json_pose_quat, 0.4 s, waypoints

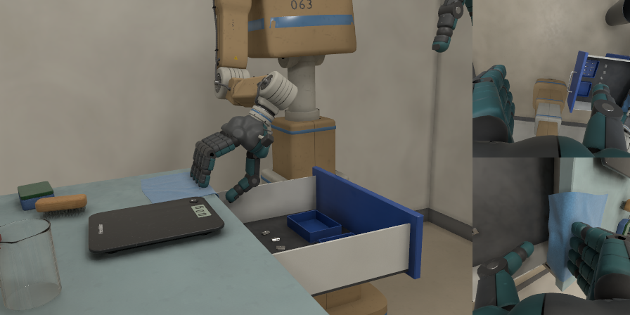R 435 -457 842, 0 -63 -78, -1 -78 63, 70, tips 0 -48 180, 43 47 184, 14 47 184, -14 47 184, -43 47 184. L 689 32 1147, 4 3 -100, 13 -99 -2, 156, tips 0 97 180, 43 -93 183, 14 -93 183, -14 -93 183, -43 -93 183. Camera 1357 -710 1144, -92 30 -25, 33 94 -6
{"right": {"position": [0.435, -0.457, 0.842], "rotation": [0.333, 0.943, -0.004, 0.000], "gripper": 0.070, "thumb": [0.000, -0.048, 0.180], "index": [0.043, 0.047, 0.184], "middle": [0.014, 0.047, 0.184], "ring": [-0.014, 0.047, 0.184], "little": [-0.043, 0.047, 0.184]}, "left": {"position": [0.689, 0.032, 1.147], "rotation": [0.012, -0.998, -0.066, -0.020], "gripper": 0.156, "thumb": [0.000, 0.097, 0.180], "index": [0.043, -0.093, 0.183], "middle": [0.014, -0.093, 0.183], "ring": [-0.014, -0.093, 0.183], "little": [-0.043, -0.093, 0.183]}}

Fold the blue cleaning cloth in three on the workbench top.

{"right": {"position": [0.435, -0.478, 0.838], "rotation": [0.333, 0.943, -0.002, -0.002], "gripper": 0.068, "thumb": [0.000, -0.048, 0.181], "index": [0.043, 0.046, 0.184], "middle": [0.014, 0.045, 0.184], "ring": [-0.014, 0.045, 0.184], "little": [-0.043, 0.046, 0.184]}, "left": {"position": [0.689, 0.031, 1.147], "rotation": [0.013, -0.998, -0.065, -0.020]}}
